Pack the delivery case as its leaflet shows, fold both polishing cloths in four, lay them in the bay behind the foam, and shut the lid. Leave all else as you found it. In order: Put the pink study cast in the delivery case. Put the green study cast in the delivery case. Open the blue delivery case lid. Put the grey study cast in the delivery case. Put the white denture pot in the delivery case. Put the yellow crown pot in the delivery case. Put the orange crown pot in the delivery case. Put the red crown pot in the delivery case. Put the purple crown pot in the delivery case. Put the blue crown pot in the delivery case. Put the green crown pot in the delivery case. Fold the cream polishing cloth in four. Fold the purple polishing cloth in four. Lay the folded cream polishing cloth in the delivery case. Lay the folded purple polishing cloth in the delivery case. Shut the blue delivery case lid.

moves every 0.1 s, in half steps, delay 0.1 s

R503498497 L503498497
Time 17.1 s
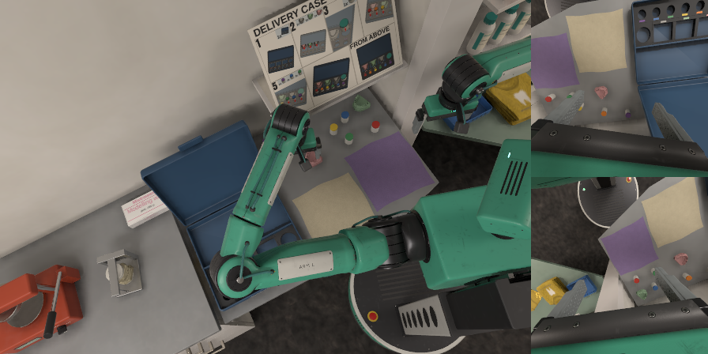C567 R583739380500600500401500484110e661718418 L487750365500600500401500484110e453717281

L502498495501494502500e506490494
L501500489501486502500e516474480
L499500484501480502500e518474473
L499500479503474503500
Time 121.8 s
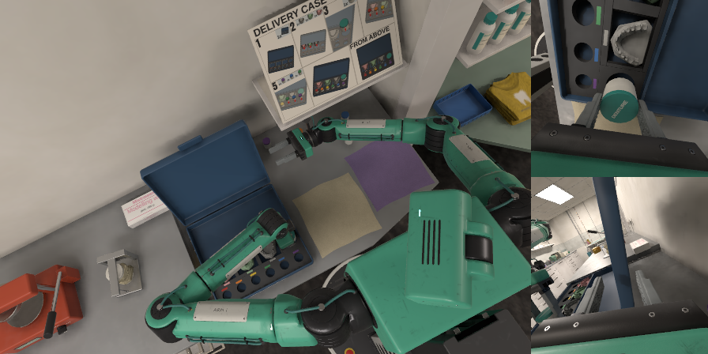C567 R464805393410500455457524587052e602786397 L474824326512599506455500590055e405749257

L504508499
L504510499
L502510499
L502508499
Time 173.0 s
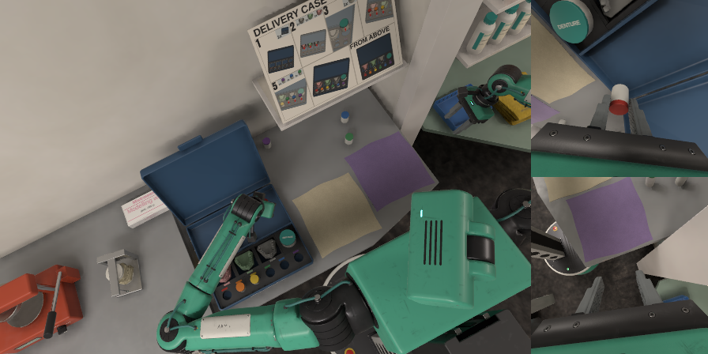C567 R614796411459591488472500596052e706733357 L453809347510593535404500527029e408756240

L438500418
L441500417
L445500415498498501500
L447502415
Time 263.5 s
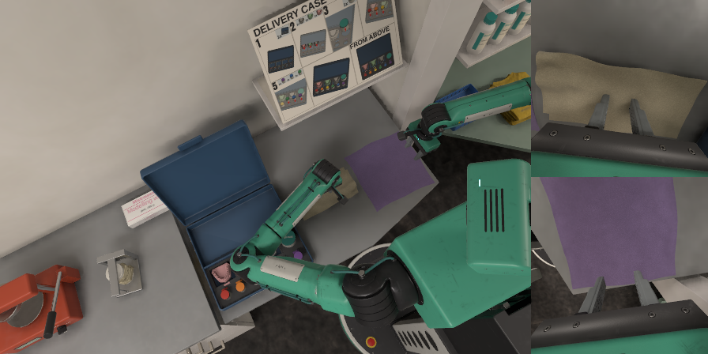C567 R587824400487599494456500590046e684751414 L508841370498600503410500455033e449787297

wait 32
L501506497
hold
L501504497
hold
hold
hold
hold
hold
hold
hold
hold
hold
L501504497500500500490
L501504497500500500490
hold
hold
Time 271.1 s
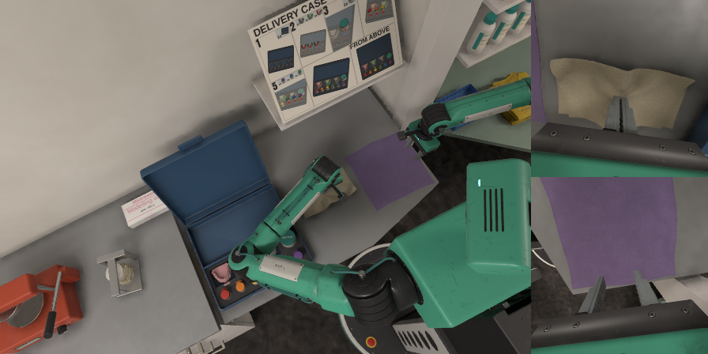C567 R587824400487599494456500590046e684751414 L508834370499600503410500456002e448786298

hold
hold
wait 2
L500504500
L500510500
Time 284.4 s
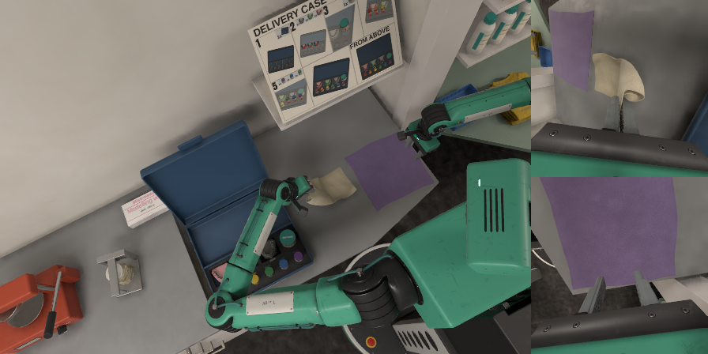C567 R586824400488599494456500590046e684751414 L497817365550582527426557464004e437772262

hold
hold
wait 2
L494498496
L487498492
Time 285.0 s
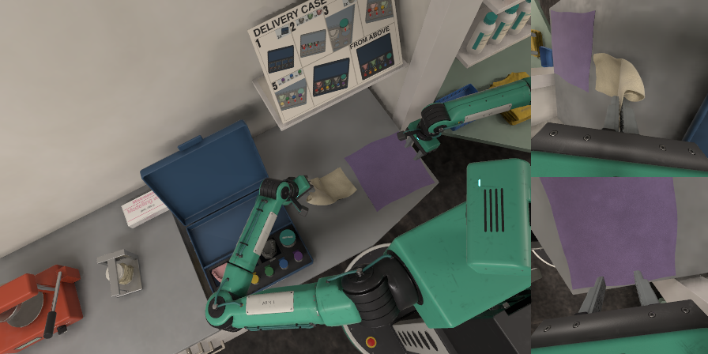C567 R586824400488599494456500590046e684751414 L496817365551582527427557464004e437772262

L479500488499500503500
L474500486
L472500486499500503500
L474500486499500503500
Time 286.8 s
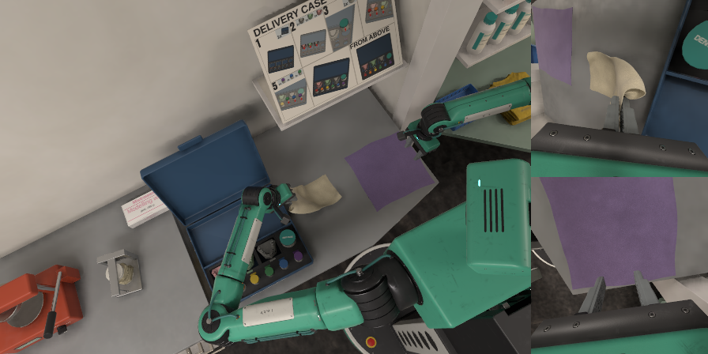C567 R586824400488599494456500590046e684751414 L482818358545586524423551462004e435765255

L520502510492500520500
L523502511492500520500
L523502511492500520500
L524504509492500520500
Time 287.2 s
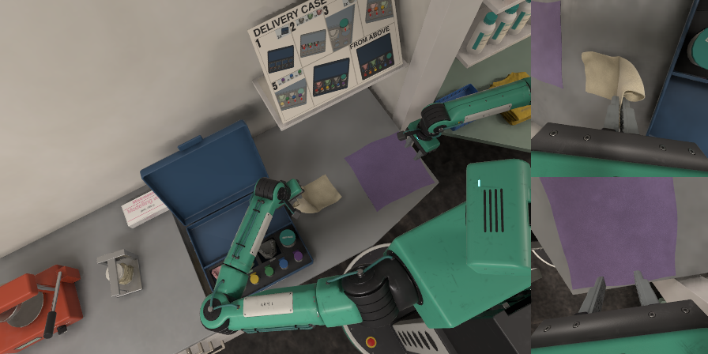C567 R586824400488599494456500590046e684751414 L486819360533592519417538459004e435767262

L522504509492500520500
L522504509492500520500
L525504510492500520500
L525506510492500520500
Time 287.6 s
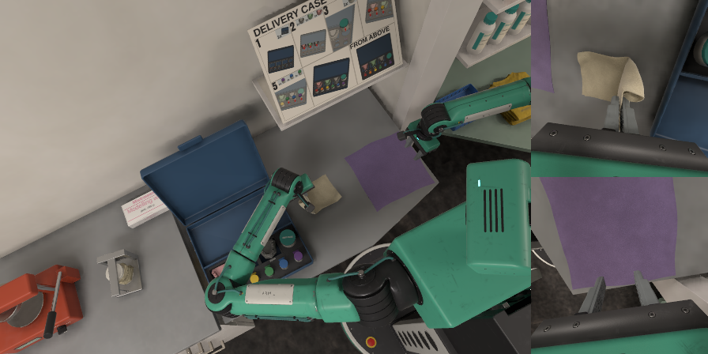C567 R586824400488599494456500590046e684751414 L491820363517598513412521457004e437773276

L523508511492500520500
L523508511492500520500
L524510509490500520500
L524510509492500520500
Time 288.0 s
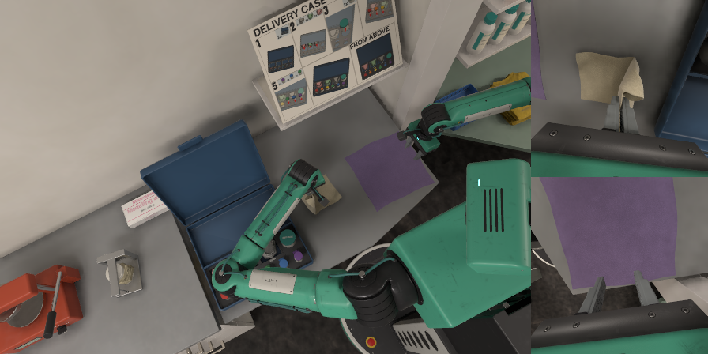C567 R586824400488599494456500590046e684751414 L496822366502600506410505456004e441777289

L522510509492500520500
L522512509491500518500
L522512509493500517500
L522514509493500517500e519496555
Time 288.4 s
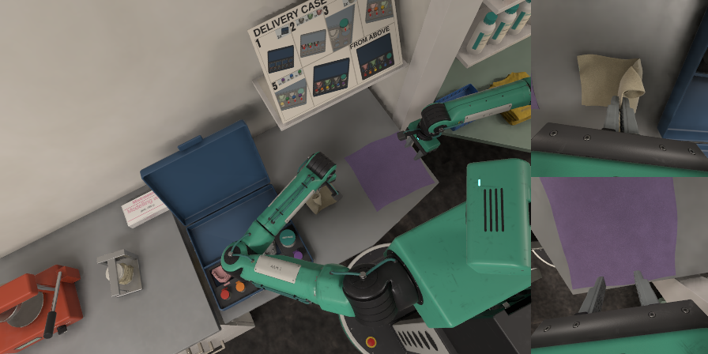C567 R587824400488599494456500590046e684751414 L501825368488599500411489457004e446780301

L520516508494500515500e513480557
L520518508494500515500e513478555
L520520508494500515500e516480554
L520520508494500513500e520480552
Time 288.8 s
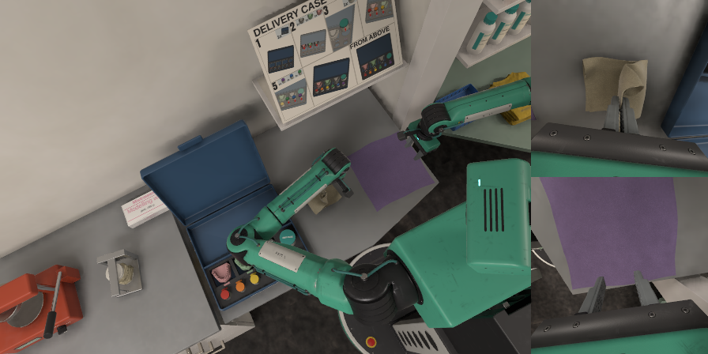C567 R587824400488599494456500590046e684751414 L505829370477597496412477457004e449777310

L519520506496500512500e520482550
L514516504497500510500e516484541
L510512503496500508500e514488527
Le510494516
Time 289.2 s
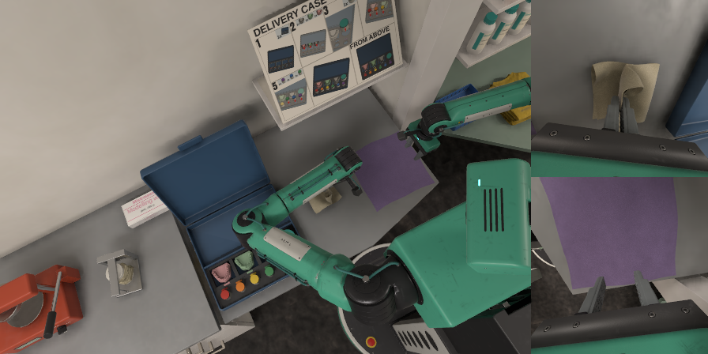C567 R587824400487599494456500590046e684751414 L509834372467594492415467458004e453772322

hold
hold
L499498498
hold
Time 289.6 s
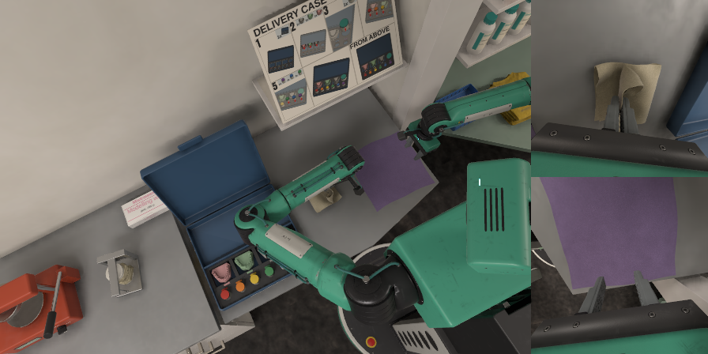C567 R587824400487599494456500590046e684751414 L509834373466594491416466459004e454772323

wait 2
L497500497
hold
L499498498
hold
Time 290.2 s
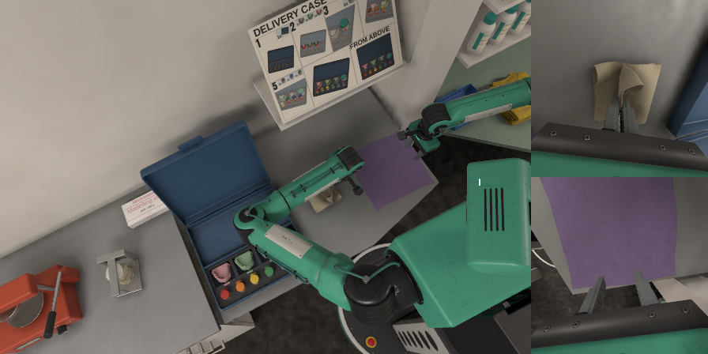C567 R587824400487599494456500590046e684751414 L509834372466594491416466459004e453772322

hold
hold
L502500499500500500513e500492506
L502502499e499486511
L509502501e503486516
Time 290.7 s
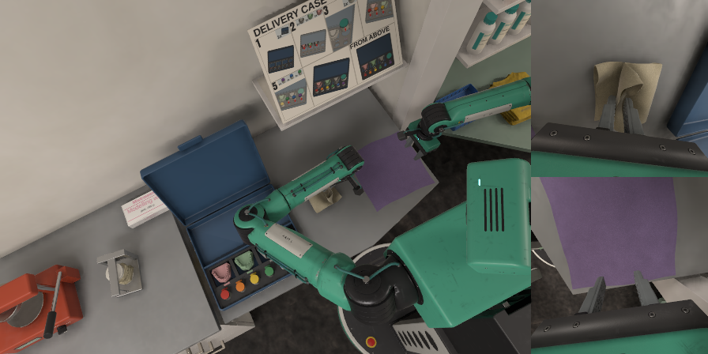C567 R587824400487599494456500590046e684751414 L509835373466594491416466459017e453772323

L517500505e509488520
L522500509e514494523
L525500510
L530498513501500497500
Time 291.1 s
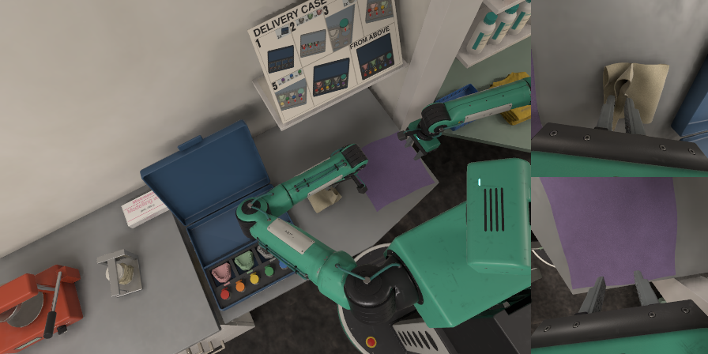C567 R587824400487599494456500590046e684751414 L513835375466594491416466459017e455769327

L531496515502500495500
L530492513504500494500
L527488510506500492506
L523484507507500489500
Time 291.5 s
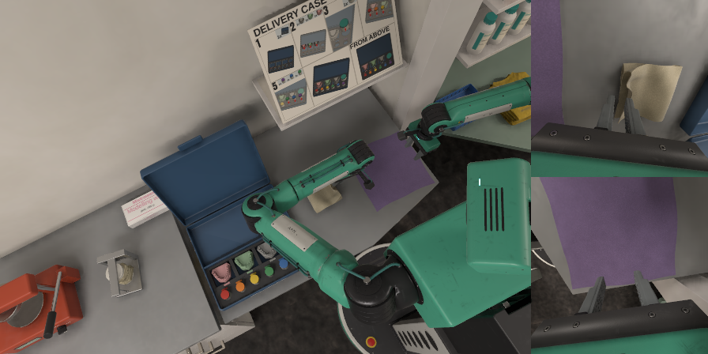C567 R587824400487599494456500590046e684751414 L521834378471595493414471458017e459771331

L518478502506500487511
L515472499507500485500
L512468498507500485500
L508472497505500490500
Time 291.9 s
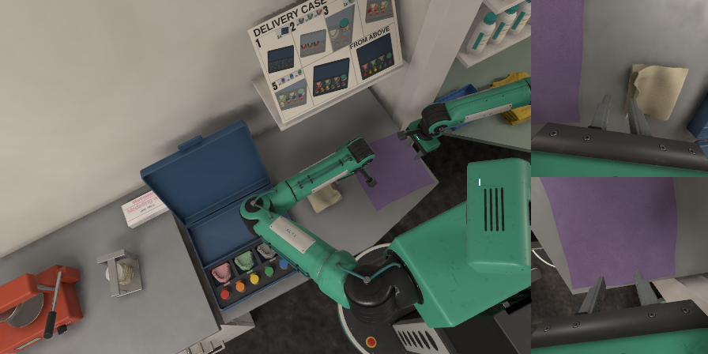C567 R587824400487599494456500590046e684751414 L524829379480598498412481457028e458770330

L504478499504500492500
L502488499
L499496498502500499505
hold
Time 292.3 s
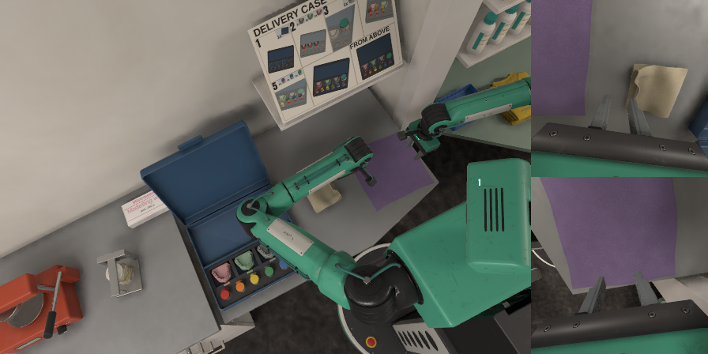C567 R587824400487599494456500590046e684751414 L525825379484599501411486456033e456769328

L499500496500500500497
hold
L499498498
hold
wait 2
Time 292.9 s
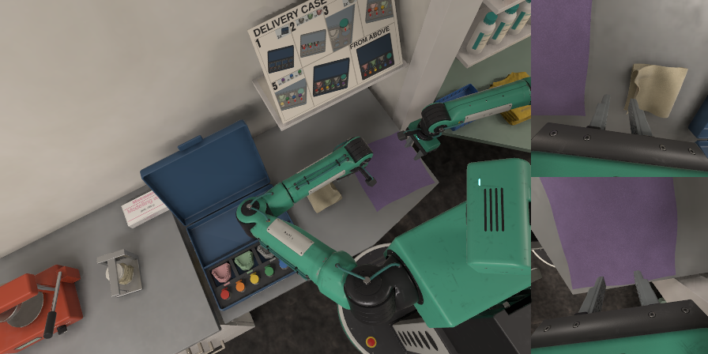C567 R587824400487599494456500590046e684751414 L525825379484599500411486456030e456769328

R499500498 L503498497499508498505
R501502497 L506496498499516496504
R501502497 L508496499500524494500
R501502497 L511496501500528494500e494488500
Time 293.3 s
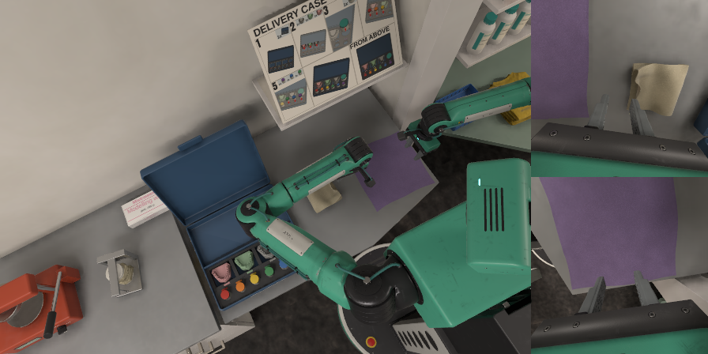C567 R587824400487599494456500590046e684751414 L526825379486599501408488464034e456769328

R499504498 L510496499500530494500
R500504500 L513494500499530492505
R502502499 L513494500499530492500
R501502497 L513496500500532494500
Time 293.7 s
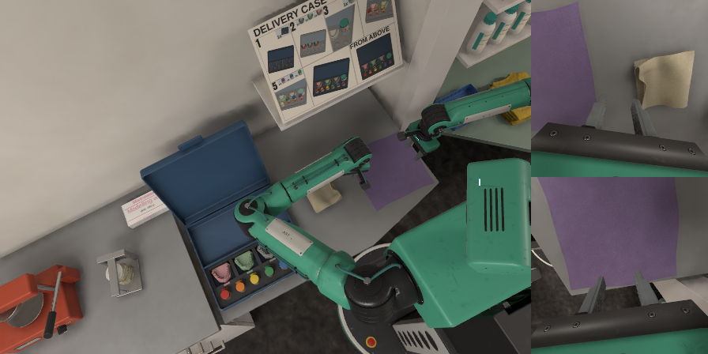C567 R587825401487599494456500590046e684752414 L528824380493600503401493486039e455767327

R501504497 L512498498500532494500
R501504497 L513498500499530492505
R501502497 L513498500499530492500
R501502497 L515498499499530492500
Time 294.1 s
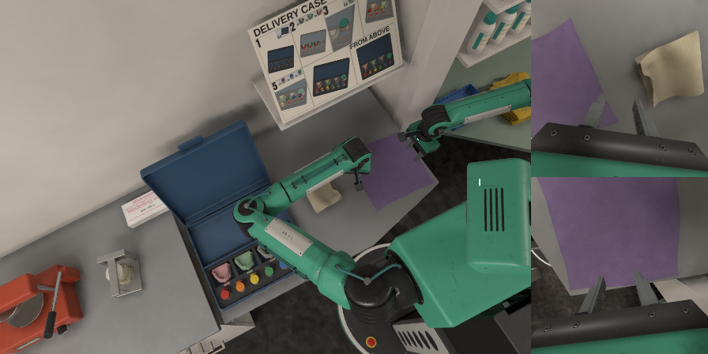C567 R587826401487599494456500590046e684752413 L531824380499600504401498511044e454766327

R501504497 L515498499500530494500
R501504497 L515498499500530494500
R500504500 L515500499501530496500
R500504500 L515500499503530497505e503492508
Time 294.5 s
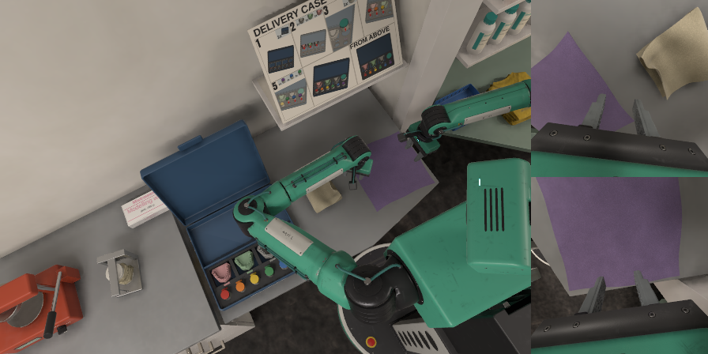C567 R588828401487599494456500590046e685753413 L534824380505600503406503534044e454766327

R501502497 L515502499504530499500e503492509
R501502497 L515504499504532499497e505496507
R501504497 L516506499506532498500e505500507
R501504497e494498502 L516508499506530498500
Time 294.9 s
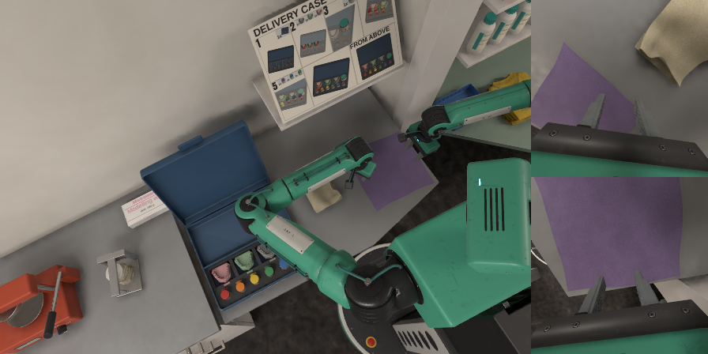C567 R588829401487599494456499590046e685753413 L538825381507600505419503558046e455765330

R501504497 L517510500504530499500
R499502498 L517510500504530499500
R501504497 L516512499504530499500
R502504499 L519512500504530499500
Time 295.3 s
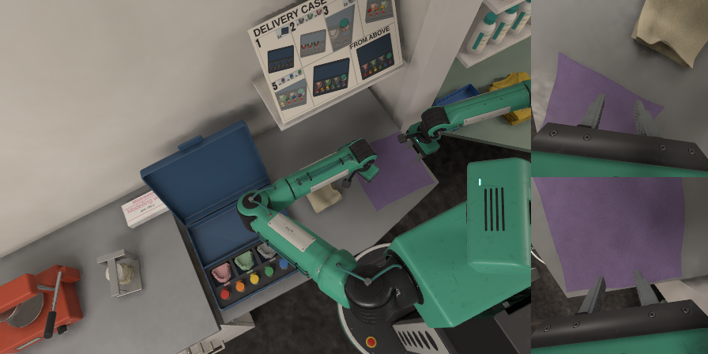C567 R588830401487599494456500590046e685753413 L542828381509599506435502576046e457765331

R502504499 L519514500506530498500
R501502497 L519512500505530496500
R499502498 L515510499504524499500
L510506499502516499500
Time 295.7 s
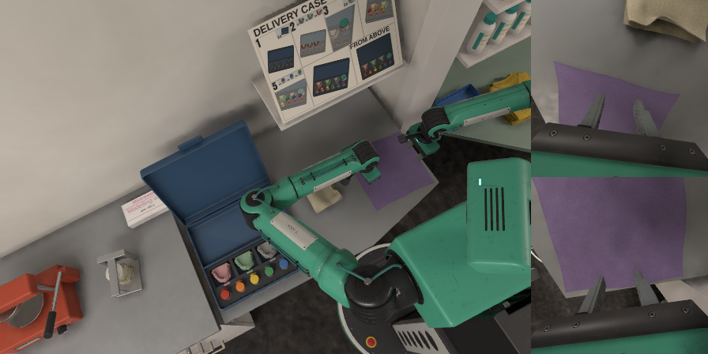C567 R588831401487599494456500590046e685753413 L546831382512599506453500588046e459766333

L505502496
L501500496500502500500
hold
L499498498
hold
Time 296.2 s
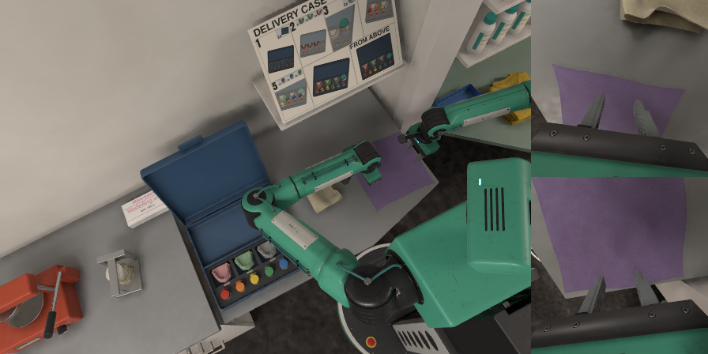C567 R588831401487599494456500590046e685753413 L547832381512599506456500590046e459766333

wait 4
R499506498497500499500 L499508498
R499516498 L499518498
R499526498500500500500 L497526499
R500530500 L497530499
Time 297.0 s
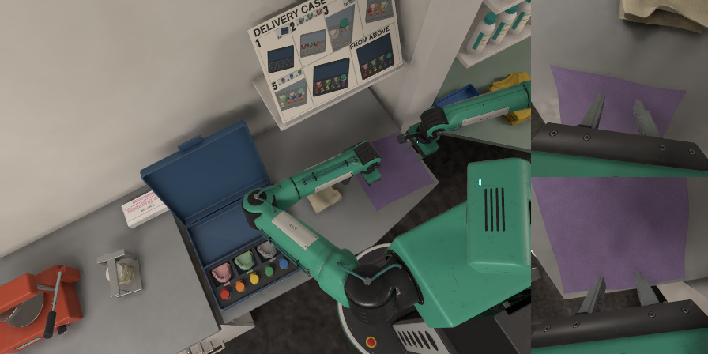C567 R588833401488599493456501590046e684754413 L547834382512599506456500590046e460767333

R500526500 L499526498
R499516498 L499516498
R499506498
hold
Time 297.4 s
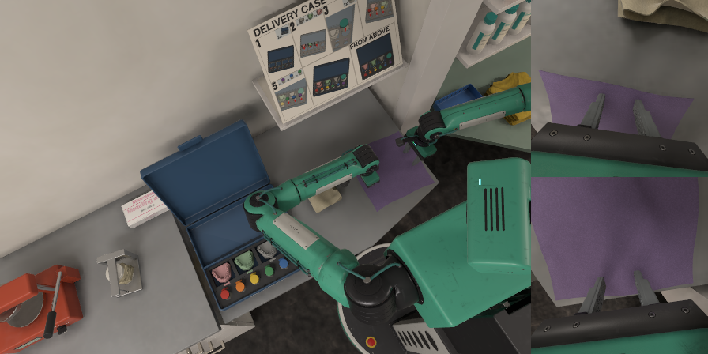C567 R588839402488599493456501590046e683757413 L547839382512599506456500590046e460770332

L499500498
hold
R501500497
L501500497
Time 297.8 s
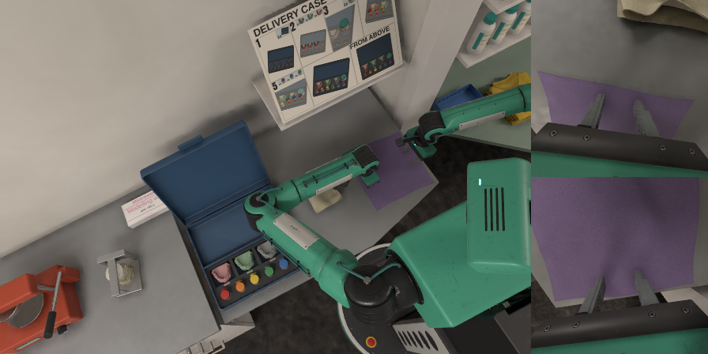C567 R588839402488599493456501590046e683757413 L547840382512599506456500590046e461770332

R499502498 L501502497
R499502498
R499502496500500500493 L499502498502500499494
hold
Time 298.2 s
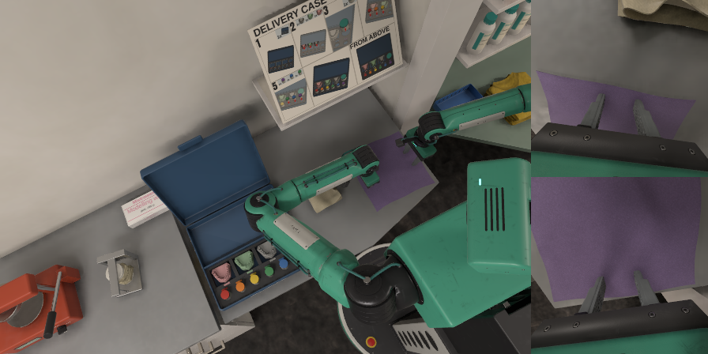C567 R588840402488599493456501590045e683757412 L547840382512599506456500590046e461771332

R499500498 L499500496500500500497
R499502498 L499502498
R499502498500500500494 L499502498500500500493
hold
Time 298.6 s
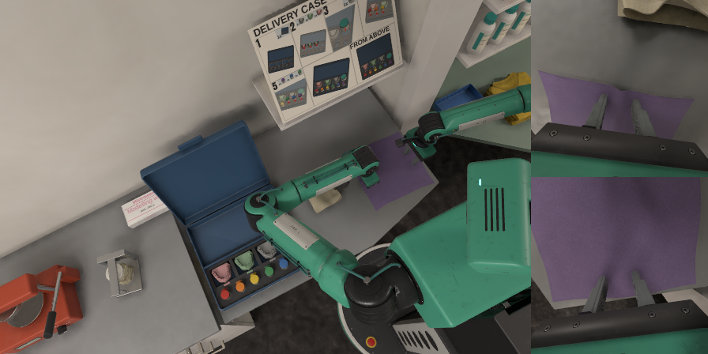C567 R588840402488599493456501590039e683758412 L547841382513599506456500590038e461771332

R499502498
L499504498
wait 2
L499504498500500500505
hold
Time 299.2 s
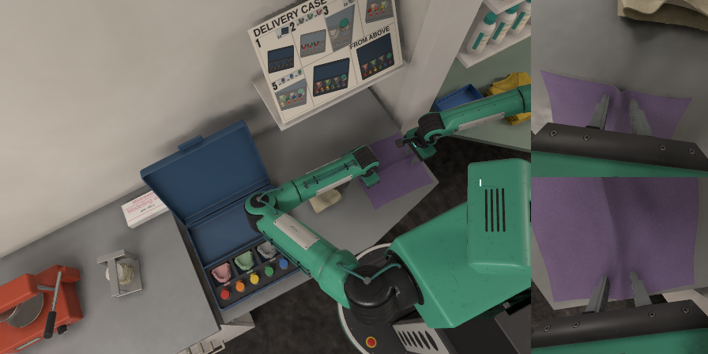C567 R588840402488599493456500590033e683758412 L547841382513599506456500590031e461771332

R499504496 L499502498
L499502498500500500496
R499502498
hold
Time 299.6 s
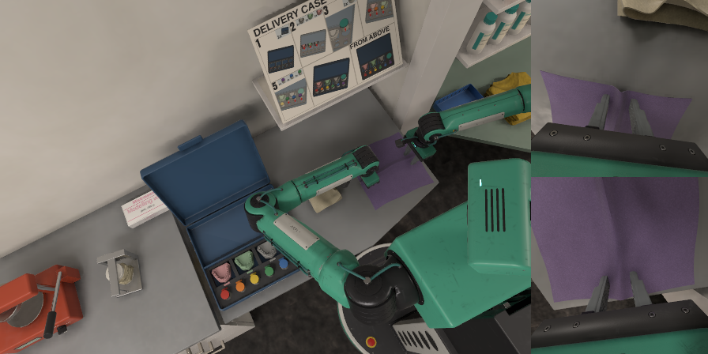C567 R588840402488599493456501590033e683758413 L547841382512599506456500590032e461771332

L501504496
hold
R499502496500500500490 L499502498500500500493
R499502496500500500490
L499504498
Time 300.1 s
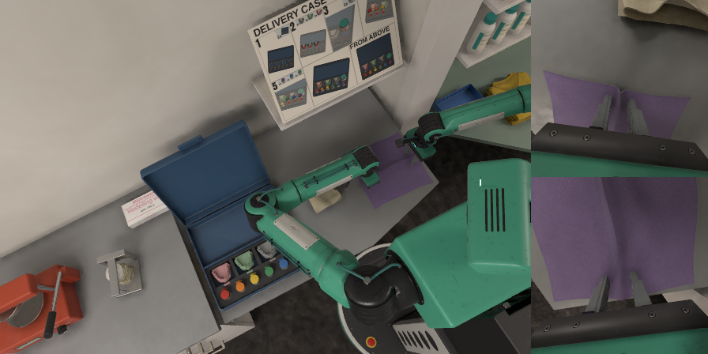C567 R588840402488599493456500590023e683758413 L547841382512599506456500590025e461771332

R499502498500500500503
R499502498500500500496 L499502498500500500493
hold
L499504498
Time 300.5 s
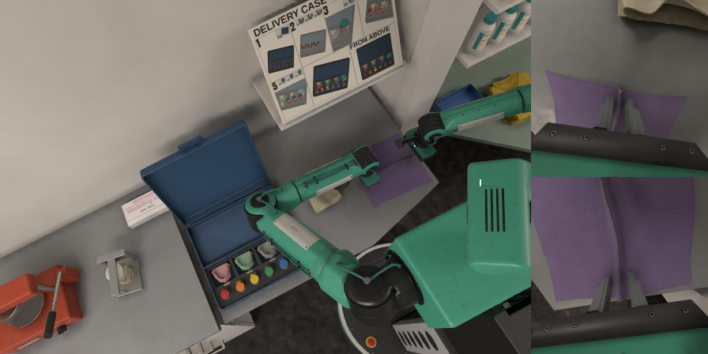C567 R588840402488599494456500590020e683758413 L547841382512599506456500590018e461771332

R501504497
R501504497500500500492 L499504498500500500493
hold
R499502498500500500496 L499502498500500500496
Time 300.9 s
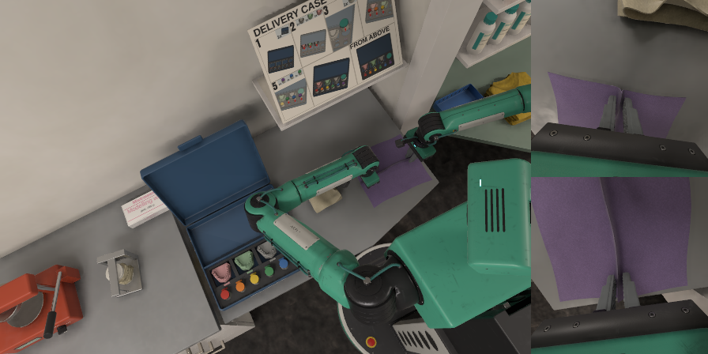C567 R588840402488599494456500590012e683758412 L547841382512599506456500590012e461771332

hold
R499504498500500500495 L501504497500500500495
hold
R499502498
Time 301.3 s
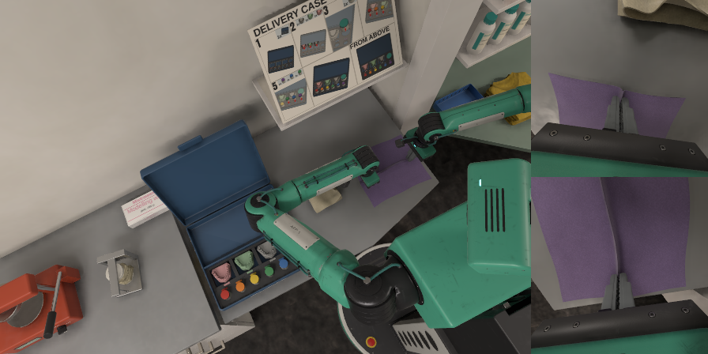C567 R588840402488599493456500590002e683758412 L547841382512599506456500590002e461771332

hold
L499502496
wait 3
R499490498502500499500 L499490498502500499500
R498474501504500501500 L498474501
R495460504505500502500 L496460506505500502500
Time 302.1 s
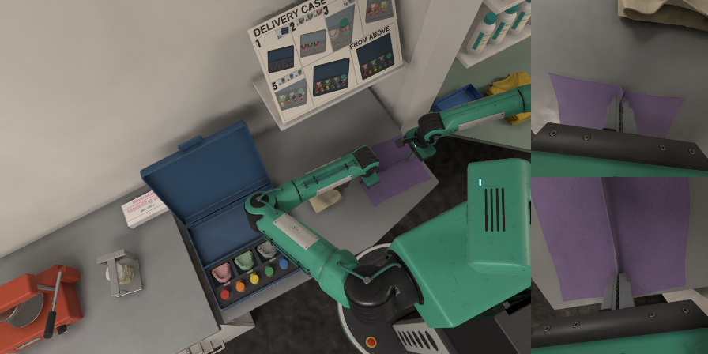C567 R588840402488599494456500590002e683758413 L547840382512599507456499590002e460771332

R494454506506500504500 L494454508508500504500
R488452513510500505500 L489452512510500505500
R482454517513500506500 L482456517511500507500
R475458519513500506500 L477458519513500506500
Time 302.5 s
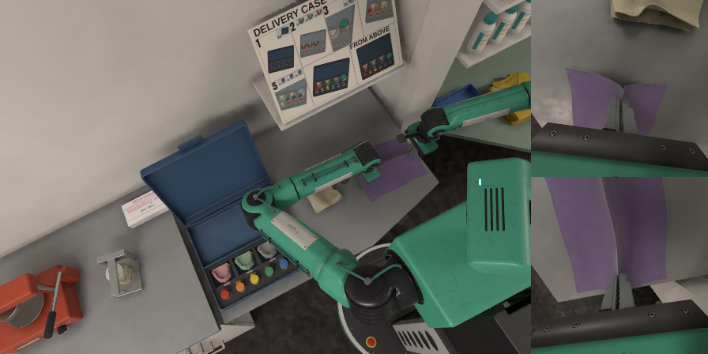C567 R586830404485599499456494590002e685754413 L545830384510599512456493590002e459766333

R472458522515500506500 L473458520515500506500
R470460523515500506500 L472460522515500506500
R471462525515500507500 L472462522513500508500
R471464527515500507500 L471464525513500508500
